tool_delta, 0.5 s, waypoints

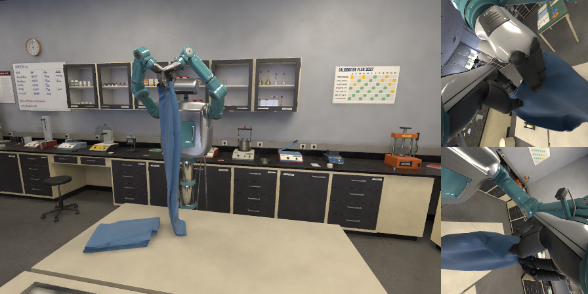R -313 -119 1226, 21 94 -27, 89 -7 45, 1, tips 15 36 125, 22 52 126, 5 53 127. L -287 -122 1172, 3 98 -18, 89 6 45, 1, tips 13 -33 124, 23 -49 125, 8 -51 127. Base. Camera 778, 0 18 98, 100 -1 0

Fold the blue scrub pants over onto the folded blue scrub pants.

R495496499500499496499t504533485i497479490m500487493 L493499501499498496499t505471488i496520490m497512493 B500500500
